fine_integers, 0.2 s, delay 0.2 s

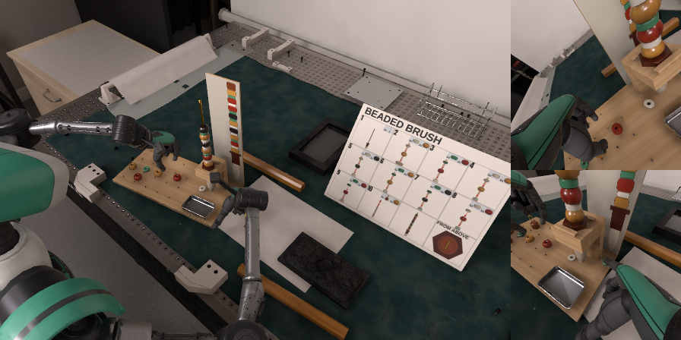R 553 -72 828, -39 38 -84, 87 44 -21, 90, tips 15 -12 123, 25 141 100, 6 43 74, -10 40 66, -21 39 59. L 555 154 887, 0 0 -100, -99 -13 0, 23, tips 15 -21 124, 15 -73 125, 6 -44 75, -10 -41 66, -22 -39 60. Base. Camera 116 -598 1706, 52 47 -72, 66 -75 -1
55282,-7241,82779,-14146,-21552,-1429,8962,1514,-1247,12280,2464,14107,10008,640,4324,7433,-976,4027,6618,-2138,3870,5919,55481,15438,88677,-23656,20659,-3,2266,1514,-2060,12422,1541,-7299,12510,635,-4354,7465,-1015,-4057,6611,-2162,-3915,5983,0,0,0

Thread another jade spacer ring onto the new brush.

54161,-7590,82839,-14150,-21533,-1382,8902,1500,-1215,12249,2424,14211,9830,617,4327,7404,-978,4031,6633,-2118,3871,5921,55476,15426,88683,-23654,20658,-2,2295,1538,-2015,12402,1554,-7343,12479,630,-4298,7427,-1015,-4057,6616,-2139,-3847,5930,2,10,3
